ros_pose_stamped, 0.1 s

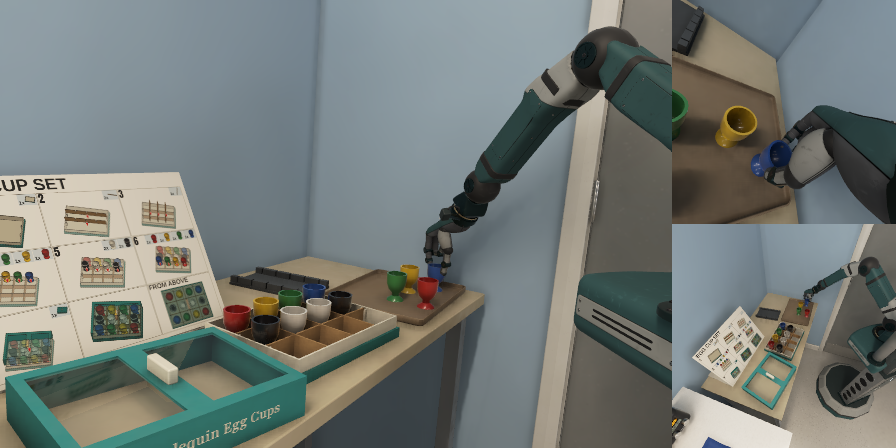R 676 212 62, 0 0 -100, 95 30 0, 23, tips 15 20 125, 15 71 125, 6 43 72. Base. Camera -521 615 354, 98 -13 -16, -12 -99 6
pose: {position: {x: 0.6761, y: 0.2118, z: 0.0617}, orientation: {x: -0.591, y: -0.807, z: 0.000, w: 0.000}}
gripper: {position: 0.0226}
thumb: {thumb_x: 0.0149, thumb_y: 0.0199, thumb_z: 0.1245}
index: {index_x: 0.0153, index_y: 0.0713, index_z: 0.1253}
middle: {middle_x: 0.0064, middle_y: 0.0435, middle_z: 0.0716}
base: {forward: 0.0000, left: 0.0000, turn_left: 0.000}

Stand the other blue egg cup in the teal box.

pose: {position: {x: 0.6768, y: 0.2122, z: 0.0712}, orientation: {x: -0.591, y: -0.807, z: 0.000, w: 0.000}}
gripper: {position: 0.0072}
thumb: {thumb_x: 0.0160, thumb_y: 0.0336, thumb_z: 0.1216}
index: {index_x: 0.0164, index_y: 0.0574, index_z: 0.1223}
middle: {middle_x: 0.0064, middle_y: 0.0435, middle_z: 0.0686}
base: {forward: 0.0003, left: 0.0000, turn_left: 0.000}
